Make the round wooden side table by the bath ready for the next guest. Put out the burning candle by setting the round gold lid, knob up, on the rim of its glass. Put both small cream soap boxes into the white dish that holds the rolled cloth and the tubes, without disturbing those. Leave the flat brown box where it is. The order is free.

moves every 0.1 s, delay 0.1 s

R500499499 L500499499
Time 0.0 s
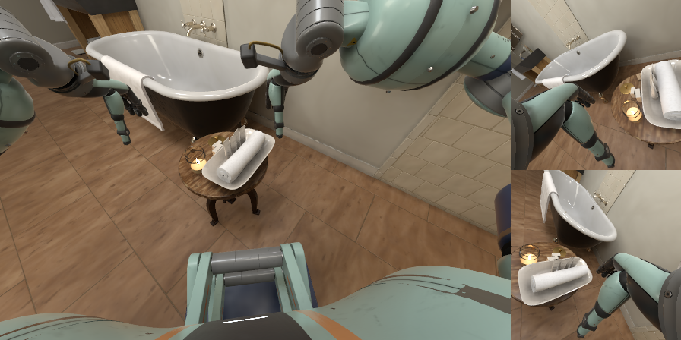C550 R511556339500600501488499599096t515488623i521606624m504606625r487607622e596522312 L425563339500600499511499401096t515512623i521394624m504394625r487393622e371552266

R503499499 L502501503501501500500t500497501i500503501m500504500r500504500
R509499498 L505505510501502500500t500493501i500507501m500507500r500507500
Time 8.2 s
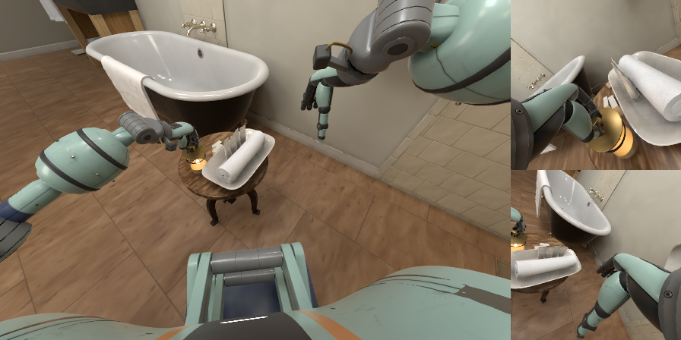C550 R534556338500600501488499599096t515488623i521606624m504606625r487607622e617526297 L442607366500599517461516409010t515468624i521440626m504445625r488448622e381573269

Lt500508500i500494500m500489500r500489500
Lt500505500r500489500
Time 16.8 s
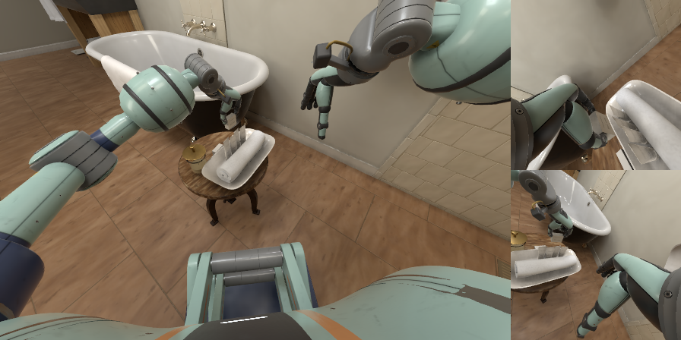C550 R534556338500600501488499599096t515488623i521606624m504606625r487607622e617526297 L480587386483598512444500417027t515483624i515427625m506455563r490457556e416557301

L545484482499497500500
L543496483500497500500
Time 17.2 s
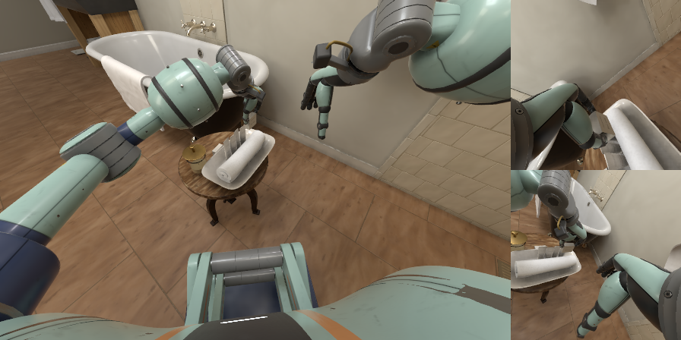C550 R534556338500600501488499599096t515488623i521606624m504606625r487607622e617526298 L499583379482598510448500414027t515483624i515427625m506455563r490457556e428555305

L509544495
L501548498
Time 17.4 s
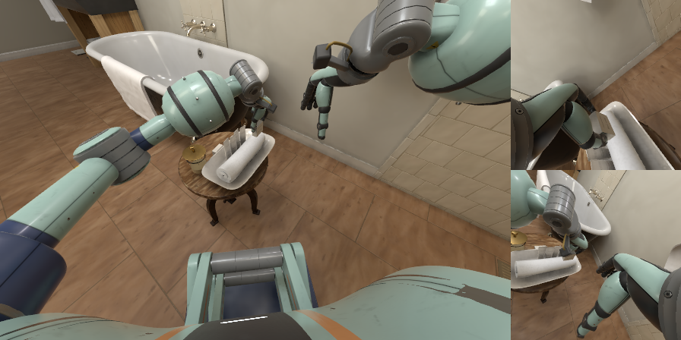C550 R534556338500600501488499599096t515488623i521606624m504606625r487607622e617526298 L503591377482598510449499414027t515483624i515427625m506455563r490457556e431558305

L500544499
L500534498
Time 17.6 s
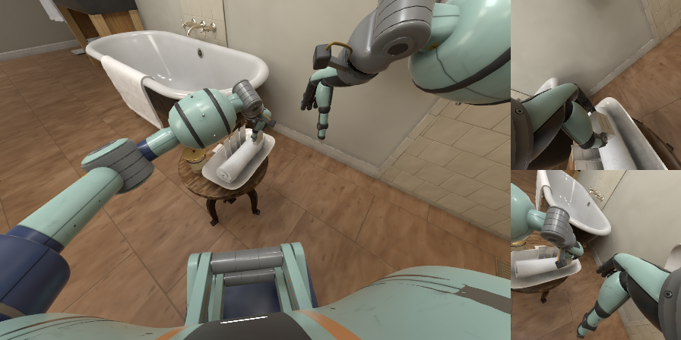C550 R534556338500600500488500599096t515488623i521606624m504606625r487607622e617526297 L503602377482598510449499414027t515483624i515427625m506455563r490457556e432563303

L499522498
L499509499
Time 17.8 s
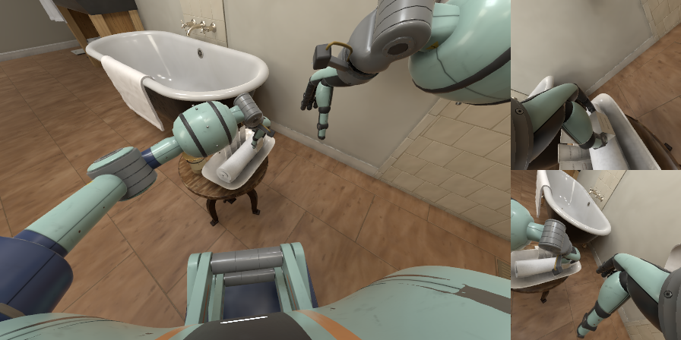C550 R534556338500600500488499599096t515488623i521606624m504606625r487607622e617526297 L504609377482598510449499414027t515483624i515427625m506455563r490457556e432568302

hold
hold
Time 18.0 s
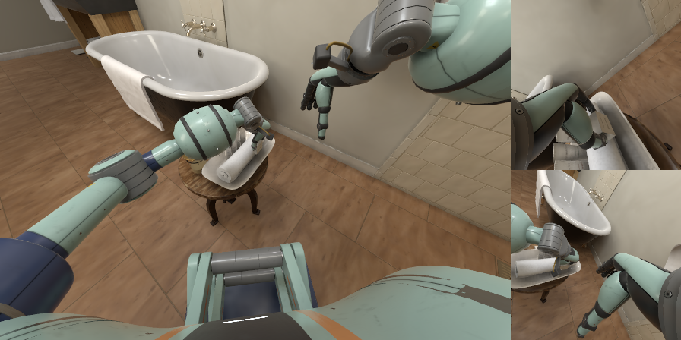C550 R534556338500600501488499599096t515488623i521606624m504606625r487607622e617526297 L503610377482598510449500414027t515483624i515427625m506455563r490457556e432569301

hold
L500505499500499500500
L500512499t500485498
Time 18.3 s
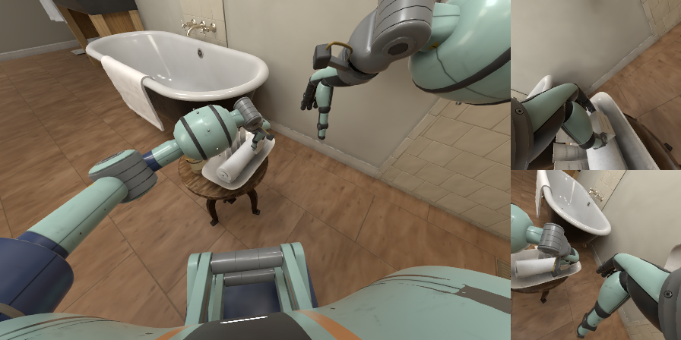C550 R534556338500600501488499599096t515488623i521606624m504606625r487607622e617526297 L503610377482598510449500414027t515483624i515427625m506455563r490457556e432569302

L500518498
L500519498
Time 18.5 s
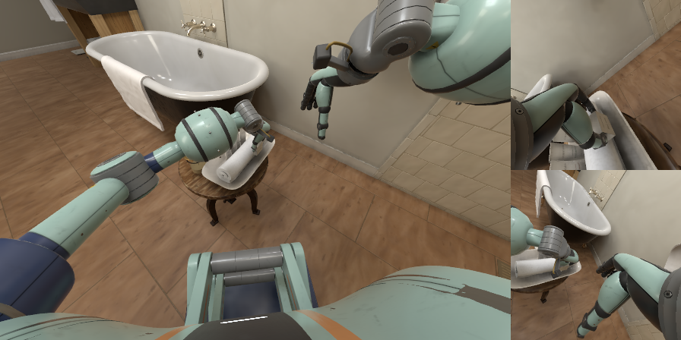C550 R534556338500600501488499599096t515488623i521606624m504606625r487607622e617526297 L503613377482598510450499413027t515483624i515427625m506455563r490457556e433570301

L500518498
L500515499e506504499
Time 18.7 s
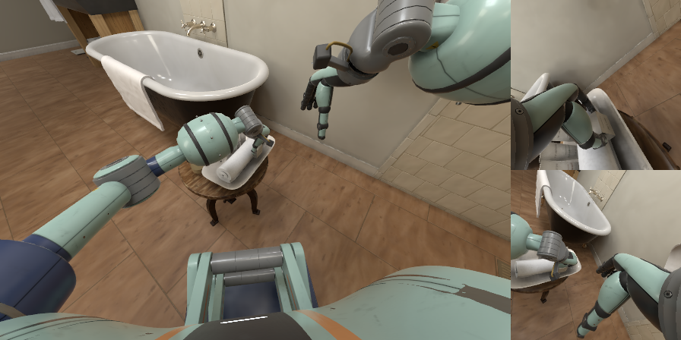C550 R534556338500600501488499599096t515488623i521606624m504606625r487607622e617526297 L503617377482598510450499413028t515483624i515427625m506455563r490457556e433572300

L500511499
L499507499t500489498i501511498
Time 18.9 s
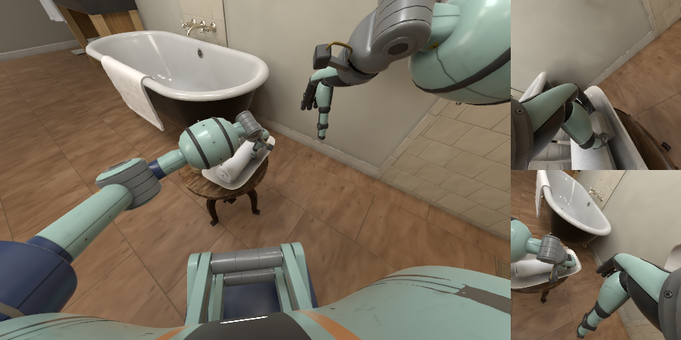C550 R534556338500600500488499599096t515488623i521606624m504606625r487607622e617526297 L503621377482598510450499413028t515483624i515427625m506455563r490457556e433573300

L500504498t500496500i500504500
Lt500501500i500499500
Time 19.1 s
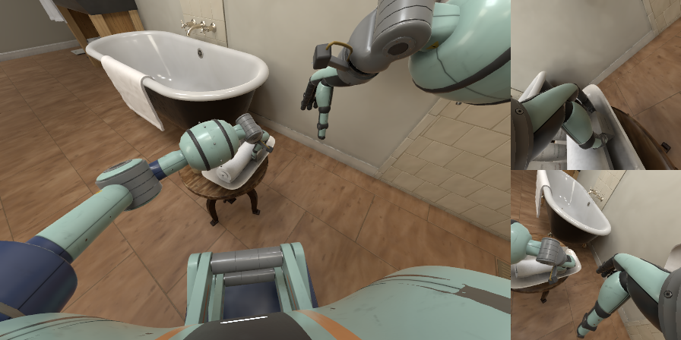C550 R534556338500600500488499599096t515488623i521606624m504606625r487607622e617526297 L503623377482598510450499413028t515483624i515427625m506455563r490457556e433574299

hold
Lt500501500i500499500
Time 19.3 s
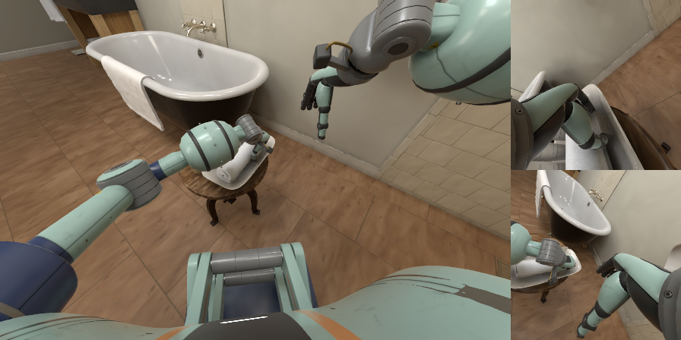C550 R534556338500600501488499599096t515488623i521606624m504606625r487607622e617526298 L503623377482598510450500413030t514485624i514425625m506455563r490457556e433574300

hold
Lt500503500i500497500
Lt500504500i500496500
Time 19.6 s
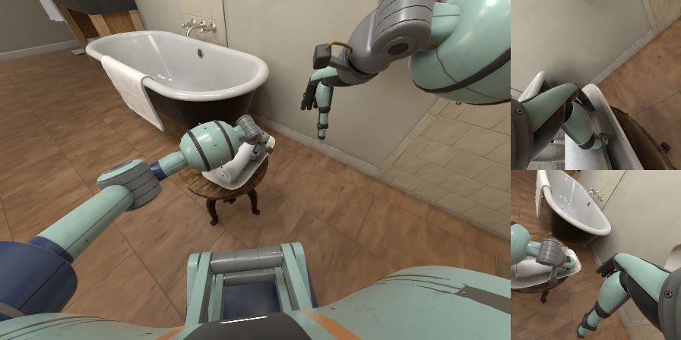C550 R534556338500600501488499599096t515488623i521606624m504606625r487607622e617526297 L503623377482598510450500413031t514485624i514424625m506455563r490457556e433574299

Lm500500501r500500501
Lt501500500i501498500m500501505r500501505
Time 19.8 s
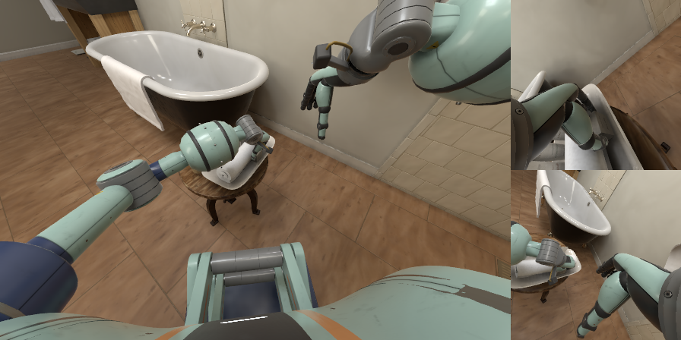C550 R534556338500600501488499599096t515488623i521606624m504606625r487607622e617526297 L503623377482598510450500413034t514487624i514422625m506455563r490457556e433574299

Li501499500m500502507
Lm500502508r500501505
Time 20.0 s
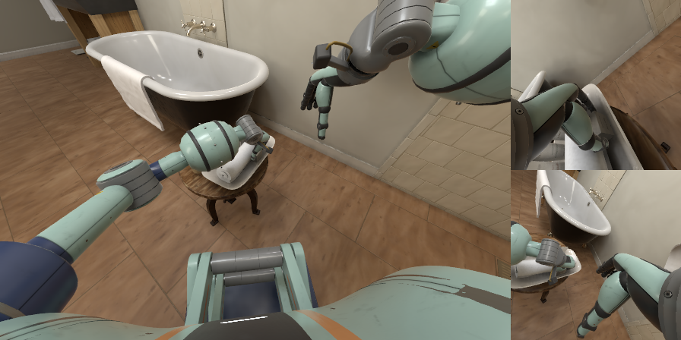C550 R534556338500600501488499599096t515488623i521606624m504606625r487607622e617526297 L503623377482598510450500413036t514489624i515421625m506455564r490457557e433574299

Li500499500m500500506r500501505
Lm500500504r500501505
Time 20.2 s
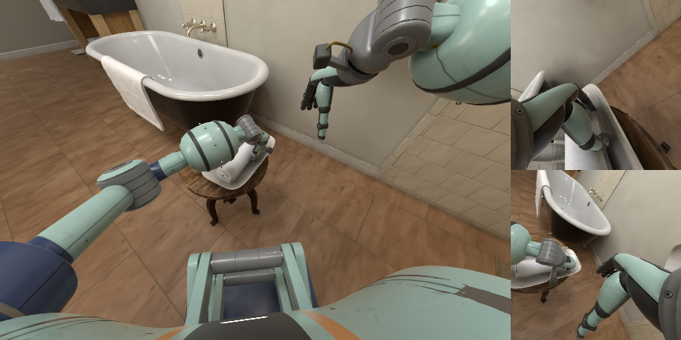C550 R534556338500600501488499599096t515488623i521606624m504606625r487607622e617526297 L503623377482598510450500413034t515488624i515420625m506457570r490458561e433574299

hold
L500497499t500501500i500498500m500500501r500501502
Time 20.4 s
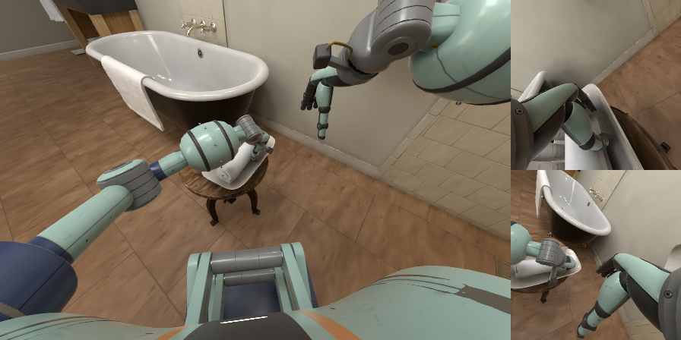C550 R534556338500600501488499599096t515488623i521606624m504606625r487607622e617526297 L503623377482598510450500413035t515488624i515420625m506456573r490459564e433574299

L500489499t500502500i500497500m500500501
L499478499
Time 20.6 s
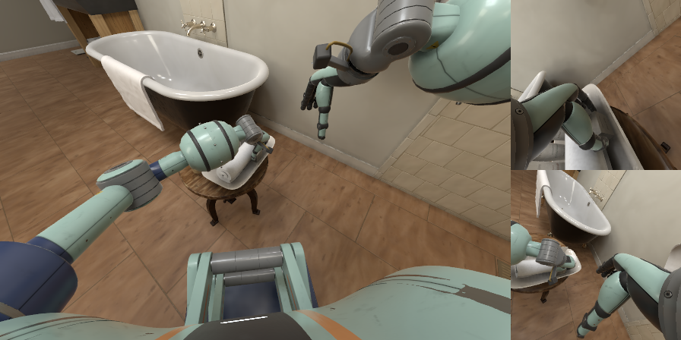C550 R534556338500600501488499599096t515488623i521606624m504606625r487607622e617526297 L503623377482598510450500413035t515488624i515419625m506457574r490459566e433574299

L498464499
L495454500t500502500i500499500
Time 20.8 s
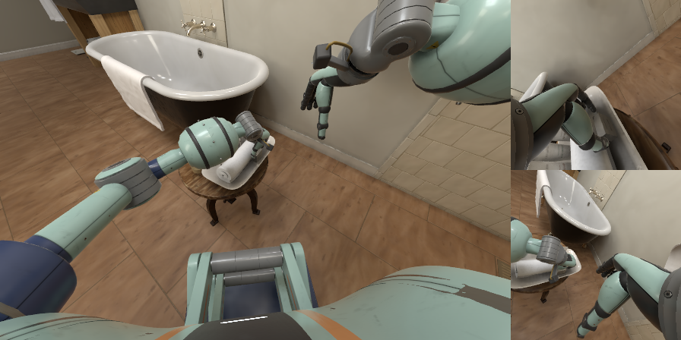C550 R534556338500600500488499599096t515488623i521606624m504606625r487607622e617526297 L503619377482598510450500413037t515489624i515417625m506457574r490460566e433572300

L485451502499499498500t500505500i500496500
L474454504498499497500t500505500i500495500
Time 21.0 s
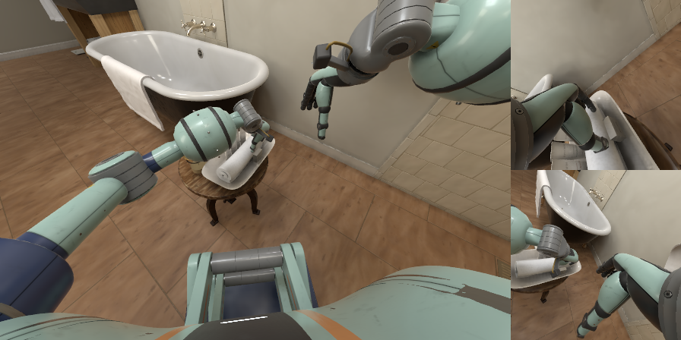C550 R534556338500600500488499599096t515488623i521606624m504606625r487607622e617526297 L502609377482598510450500413038t515490624i515417625m506457574r490460566e431568302

L462465506498499496500e475485500
L453477507497498494500e469491495
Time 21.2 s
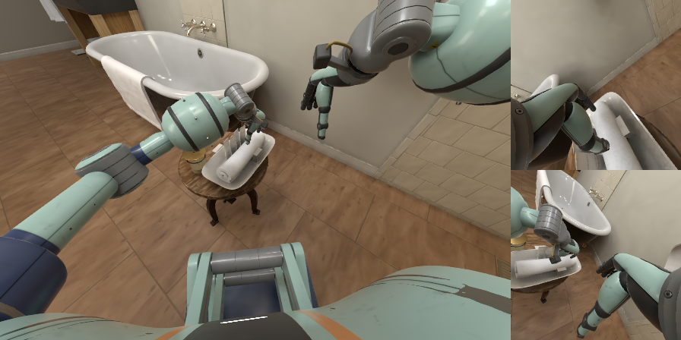C550 R534556338500600501488499599096t515488623i521606624m504606625r487607622e617526297 L497599378484598509451500413043t515493624i515413625m506457574r490460566e427564302

L447490509497498493500e469499491
L445500509496498493500e472503489
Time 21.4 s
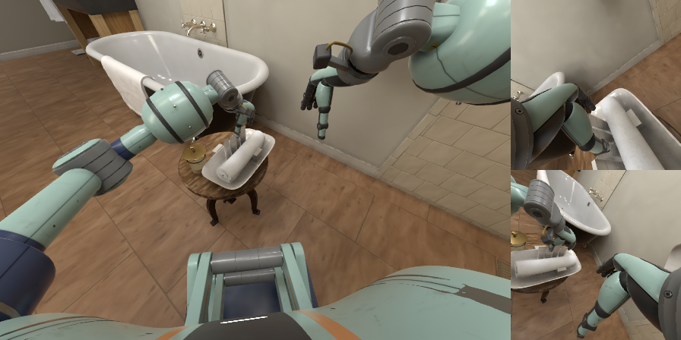C550 R534556338500600501488499599096t515488623i521606624m504606625r487607622e617526297 L487594380488599507452500412045t515494624i515412625m506457574r490460566e419562301

L447513509496498494500e477507488
L454523507497498495500
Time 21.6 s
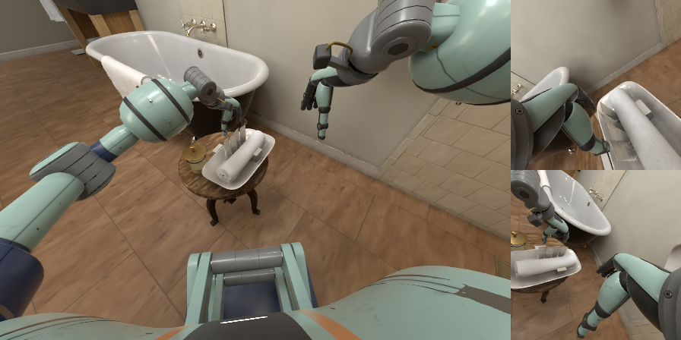C550 R534556338500600501488499599096t515488623i521606624m504606625r487607622e617526297 L475594382494600504453500412045t515494624i515412625m506457574r490460566e412563298

L467536504498499497500
L481541502499500498500
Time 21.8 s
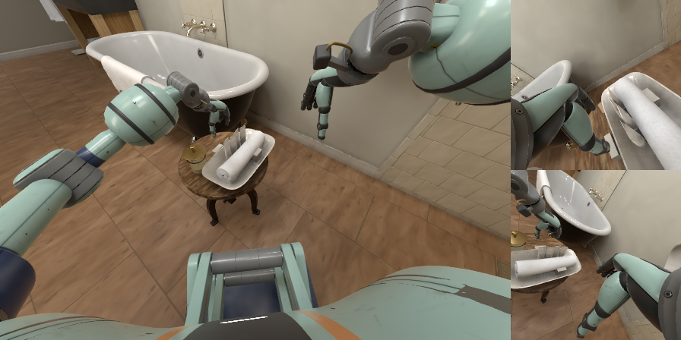C550 R534556338500600501488499599096t515488623i521606624m504606625r487607622e617526297 L465599384498600501454500411045t515494624i515412625m506457574r490460566e406565295

L492535500
L498524499
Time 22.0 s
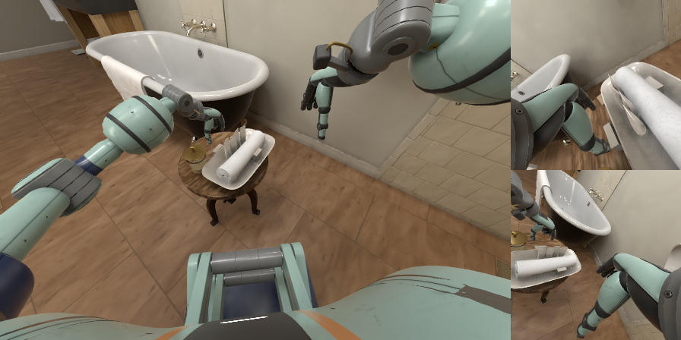C550 R534556338500600501488499599096t515488623i521606624m504606625r487607622e617526297 L461608385499600500454500411045t515494624i515412625m506457574r490460566e405569293

L500511499
hold
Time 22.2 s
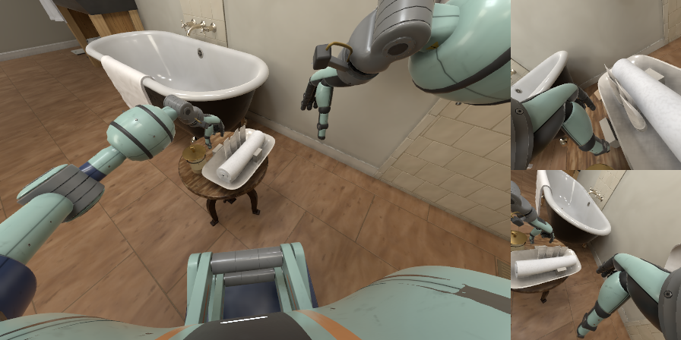C550 R534556338500600500488499599096t515488623i521606624m504606625r487607622e617526297 L460614385500600500454500411045t515494624i515412625m506457574r490460566e406571291

hold
hold
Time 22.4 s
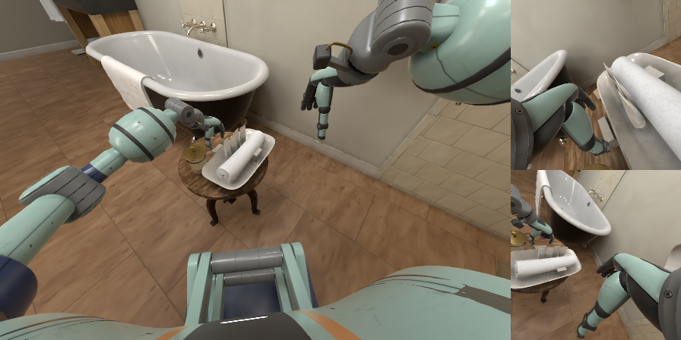C550 R534556338500600501488499599096t515488623i521606624m504606625r487607622e617526297 L460615385500600500454500411045t515494624i515412625m506457574r490460566e406572291

L500505498
L500511498
L501515498
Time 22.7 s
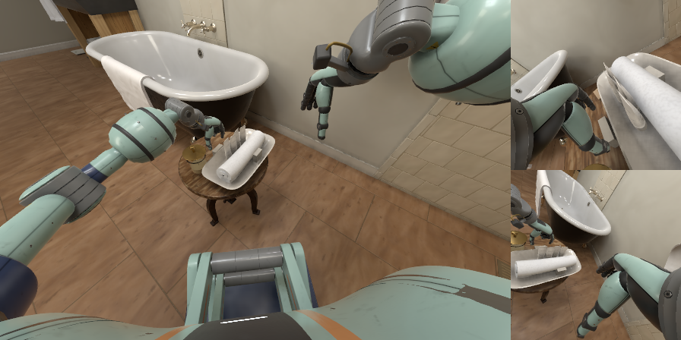C550 R534556338500600501488499599096t515488623i521606624m504606625r487607622e617526297 L460616385500600500454500411045t515494624i515412625m506457574r490460566e406572291

L500515499t500498500i500502500
L500514499t500495500i500505500
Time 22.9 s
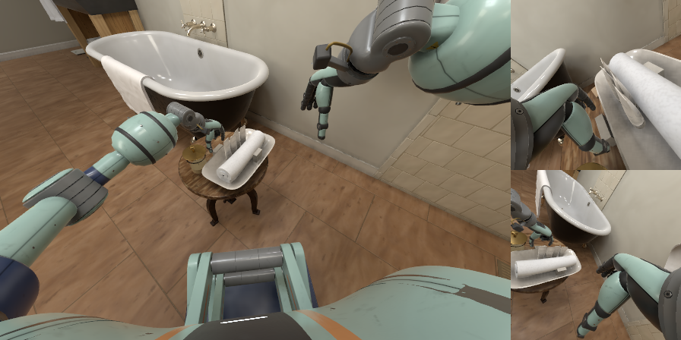C550 R534556338500600501488499599096t515488623i521606624m504606625r487607622e617526297 L460619385499600500454500411045t515494624i515412625m506457574r490460566e407573291

L500512498500499499500i500505500
L501506498t500496500i500505500
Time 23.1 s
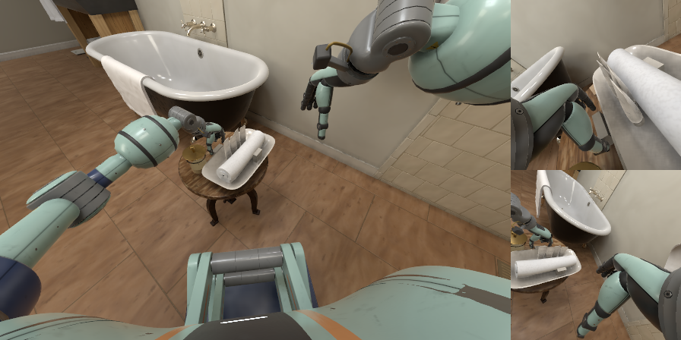C550 R534556338500600501488499599096t515488623i521606624m504606625r487607622e617526297 L460623385499600500454500411042t515492624i515414625m506457574r490460566e407575291

L500501499t500496500i500505500
Li500505500
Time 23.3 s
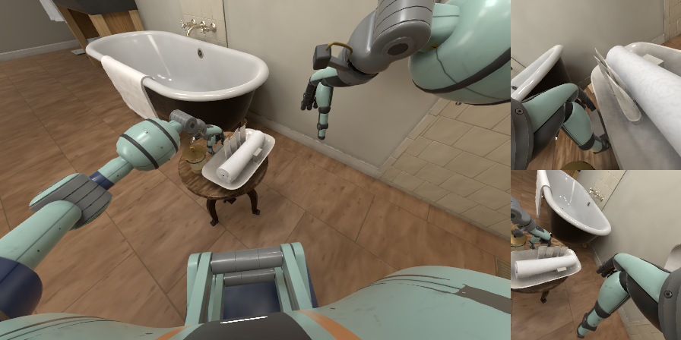C550 R534556338500600500488499599096t515488623i521606624m504606625r487607622e617526297 L460625385500600500455500411038t515490624i515417625m506457574r490460566e408576290

Lt500497500i500505500
Lt501501500i500501500
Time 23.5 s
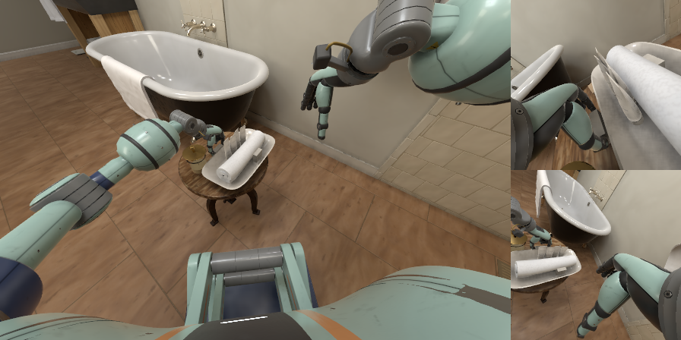C550 R534556338500600501488499599096t515488623i521606624m504606625r487607622e617526297 L460625385500600500455500411034t515488624i515420625m506457574r490460566e408576290

Lt500496500i500505500m500500499r500500499
Lt501490499i501510499m500500497r500500497
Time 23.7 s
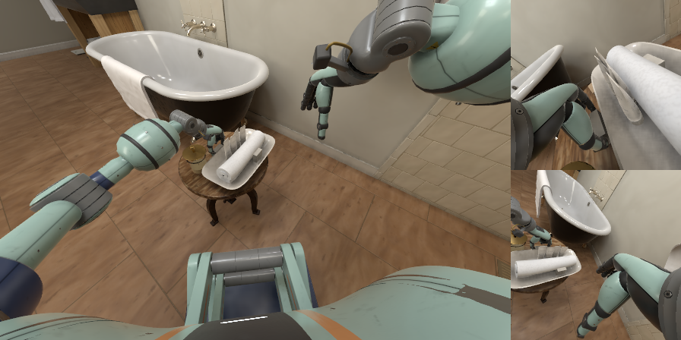C550 R534556338500600501488499599096t515488623i521606624m504606625r487607622e617526297 L460625385500600500455500411034t515488624i515421625m506457574r490460566e408576290

Lt500485498i501514498
Lm500500497r500500497
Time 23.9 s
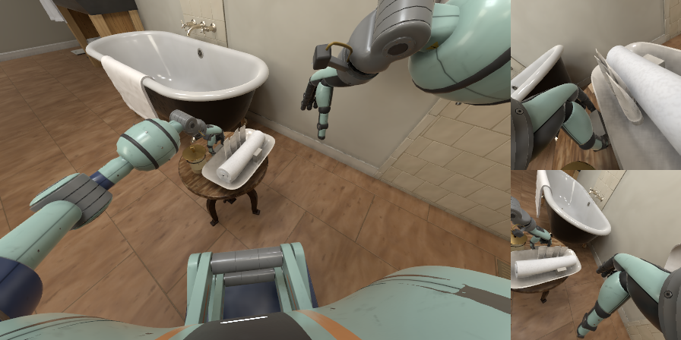C550 R534556338500600501488499599096t515488623i521606624m504606625r487607622e617526297 L460625385500600500455500411032t515487624i515422625m506456572r490460564e408576290

Lt501484498i502515498m500500497r500500497
L500497498m500500497
L500489499m500500497r500500497
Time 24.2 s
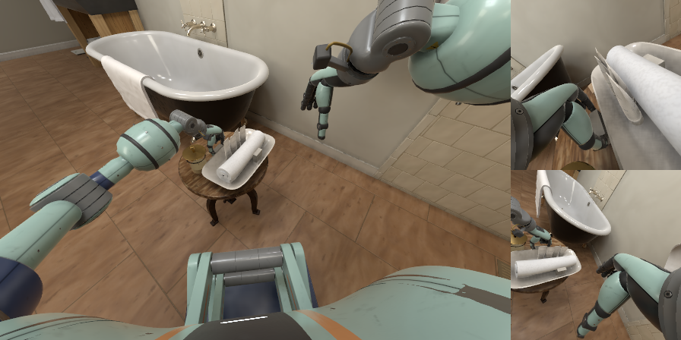C550 R534556338500600501488499599096t515488623i521606624m504606625r487607622e617526297 L460625385500600500455500411032t515486624i515422625m506456570r490460562e408576290

L499478500i501515497m500500497
L498464500m500500497r500499497
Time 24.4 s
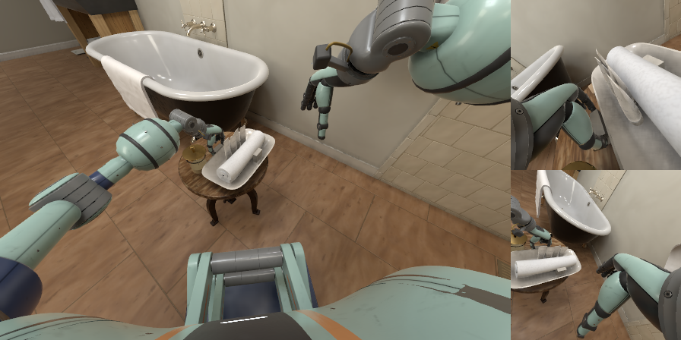C550 R534556338500600500488499599096t515488623i521606624m504606625r487607622e617526297 L460623385500600500455500411032t515486624i516423626m506456568r490460560e407575290

L498454500e499479510
L499447500i501515498m500500497r500499498e500475512
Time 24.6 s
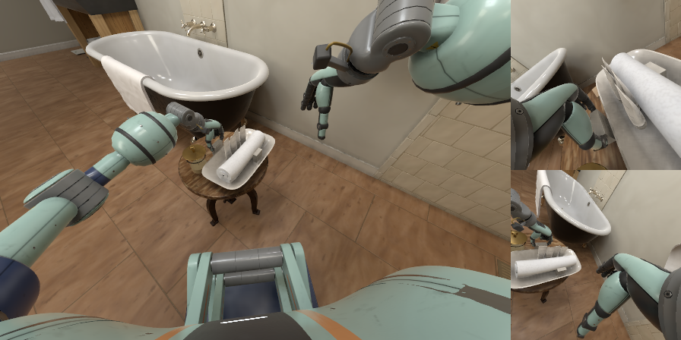C550 R534556338500600500488499599096t515488623i521606624m504606625r487607622e617526297 L460616385500600500455500411032t515486624i516423625m506456566r490460559e406573291

L502445498e502476511
L511449490500501500500
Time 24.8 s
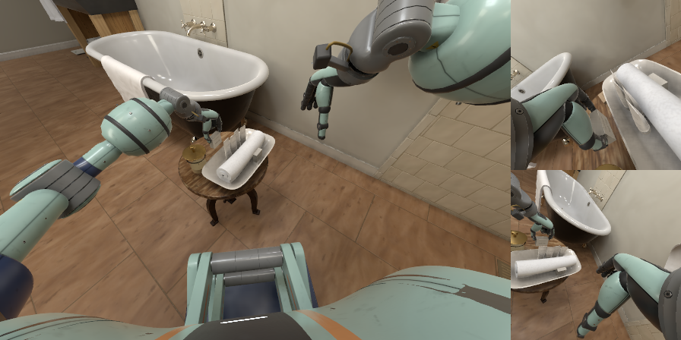C550 R534556338500600500488499599096t515488623i521606624m504606625r487607622e617526297 L459605385500600500455500411032t515486624i516423625m506456565r490459557e404567293

L520455482m500499499r500499499
L530468474500502500500
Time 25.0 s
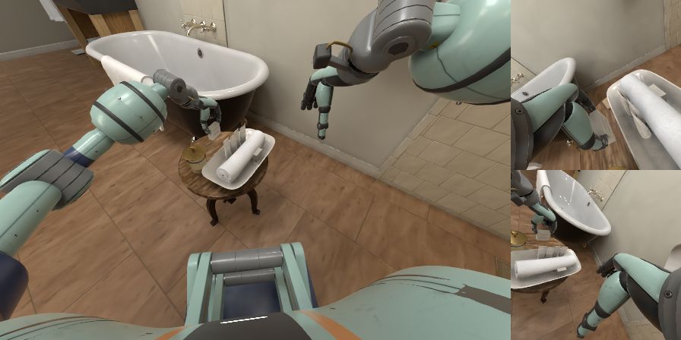C550 R534556338500600500488499599096t515488623i521606624m504606625r487607622e617526297 L461594384500600500455500411032t515486624i515423625m506456563r490459557e404562294

L538483468
L541497465499502500500
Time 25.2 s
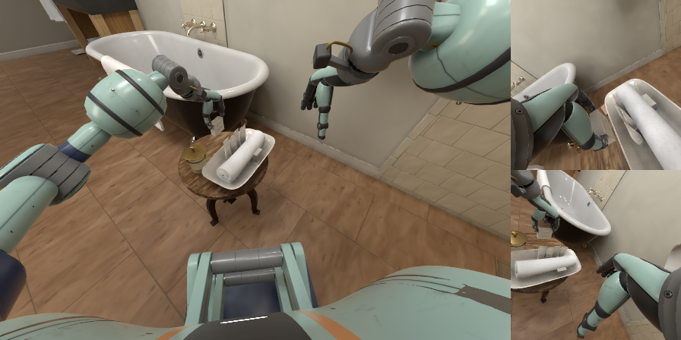C550 R534556338500600501488499599096t515488623i521606624m504606625r487607622e617526297 L467586379500600501454501411032t515486624i515423625m506456563r490458556e404560295

L542506465499502500500
L538517467500502500500
